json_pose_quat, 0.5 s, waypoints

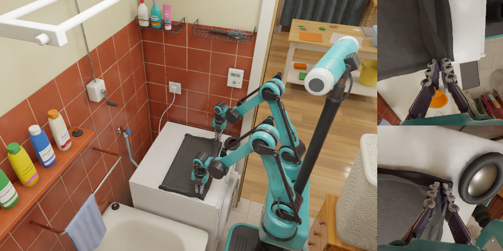R 475 -368 49, 0 0 -100, -100 0 0, 4. L 462 83 49, 0 0 -100, -100 0 0, 4. Camera 204 1028 1350, 25 -72 -64, -94 -33 1
{"right": {"position": [0.475, -0.368, 0.049], "rotation": [0.001, -0.706, 0.708, 0.000], "gripper": 0.004}, "left": {"position": [0.462, 0.083, 0.049], "rotation": [0.000, 0.707, -0.707, 0.001], "gripper": 0.004}}

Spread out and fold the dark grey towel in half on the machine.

{"right": {"position": [0.474, -0.370, 0.041], "rotation": [-0.001, -0.706, 0.708, 0.002], "gripper": 0.000}, "left": {"position": [0.459, 0.084, 0.041], "rotation": [0.001, 0.707, -0.707, 0.000], "gripper": 0.007}}
